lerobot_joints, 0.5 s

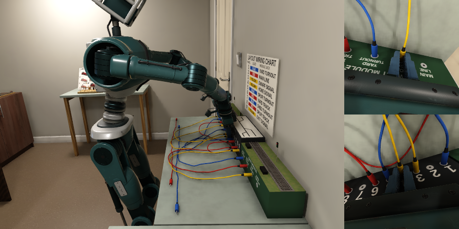R joints 80 2 -114 63 -95 52 -113, 531 37 50, 17 14 -98, -1 99 14, 11. L joints 84 52 -118 77 -91 48 -152, 527 373 52, 17 -1 -99, 0 100 -1, 10. Torso joints 474. Base. Camera 324 -1049 508, -7 95 -30, 100 5 -5
{"right_j1.pos": 79.8, "right_j2.pos": 2.0, "right_j3.pos": -114.3, "right_j4.pos": 63.1, "right_j5.pos": -94.9, "right_j6.pos": 51.9, "right_j7.pos": -113.3, "right_grip.pos": 10, "left_j1.pos": 83.8, "left_j2.pos": 51.9, "left_j3.pos": -117.8, "left_j4.pos": 76.8, "left_j5.pos": -91.2, "left_j6.pos": 48.3, "left_j7.pos": -151.9, "left_grip.pos": 9, "t1.pos": 474.3, "forward.pos": 0.0, "left.pos": 0.0, "turn_left.pos": 0.0}

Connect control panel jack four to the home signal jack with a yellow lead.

{"right_j1.pos": 79.8, "right_j2.pos": 2.3, "right_j3.pos": -114.4, "right_j4.pos": 63.4, "right_j5.pos": -95.0, "right_j6.pos": 51.8, "right_j7.pos": -113.2, "right_grip.pos": 23, "left_j1.pos": 83.7, "left_j2.pos": 51.8, "left_j3.pos": -117.7, "left_j4.pos": 76.7, "left_j5.pos": -91.1, "left_j6.pos": 48.2, "left_j7.pos": -152.1, "left_grip.pos": 19, "t1.pos": 474.4, "forward.pos": -0.2, "left.pos": 0.0, "turn_left.pos": 0.0}
